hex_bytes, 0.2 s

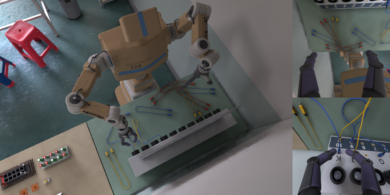R -86 1181 123, 26 87 -42, 85 0 52, 23, tips 0 -20 146, 0 19 146. L 300 946 453, 0 100 0, -89 0 -45, 126, tips 0 75 146, 0 -74 147. Base. Camera 2144, 1 94 35, 100 -1 0

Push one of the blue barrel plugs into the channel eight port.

9378657A572081266ECF5800800800800800800802805801800800800000800800800800800800800800800
